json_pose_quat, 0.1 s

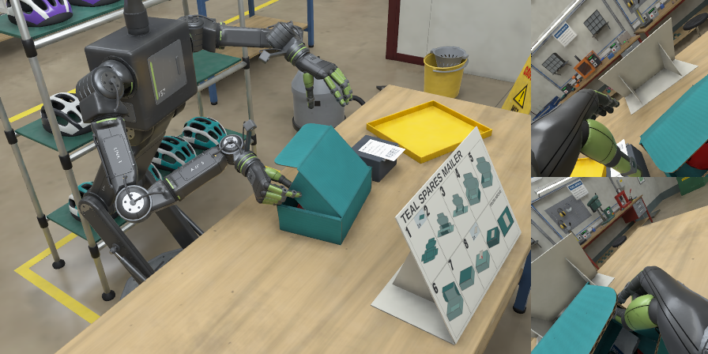R 580 -184 978, 91 22 -34, 24 -97 0, 0, tips 16 40 124, 17 53 125, 7 45 62, -10 42 56, -22 41 51. L 571 52 1114, 33 -9 -94, -91 25 -34, 96, tips 15 12 123, 21 -104 125, 3 -100 126, -14 -102 122, -29 -96 106. Base. Camera 1047 -1193 1768, -40 73 -55, 90 44 -7
{"right": {"position": [0.580, -0.184, 0.978], "rotation": [0.069, -0.811, -0.098, -0.572], "gripper": 0.000, "thumb": [0.016, 0.040, 0.124], "index": [0.017, 0.053, 0.125], "middle": [0.007, 0.045, 0.062], "ring": [-0.010, 0.042, 0.056], "little": [-0.022, 0.041, 0.051]}, "left": {"position": [0.571, 0.052, 1.114], "rotation": [0.104, -0.597, 0.783, -0.139], "gripper": 0.096, "thumb": [0.015, 0.012, 0.123], "index": [0.021, -0.104, 0.125], "middle": [0.003, -0.100, 0.126], "ring": [-0.014, -0.102, 0.122], "little": [-0.029, -0.096, 0.106]}, "base": [0.000, 0.000, 0.000]}

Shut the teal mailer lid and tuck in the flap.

{"right": {"position": [0.581, -0.184, 0.977], "rotation": [0.069, -0.812, -0.099, -0.571], "thumb": [0.015, 0.054, 0.119], "index": [0.019, 0.037, 0.118], "ring": [-0.011, 0.043, 0.056], "little": [-0.021, 0.041, 0.052]}, "left": {"position": [0.571, 0.048, 1.114], "rotation": [0.105, -0.601, 0.780, -0.138], "thumb": [0.015, 0.007, 0.124], "index": [0.021, -0.100, 0.125], "middle": [0.004, -0.099, 0.126], "ring": [-0.013, -0.100, 0.122], "little": [-0.028, -0.094, 0.107]}}
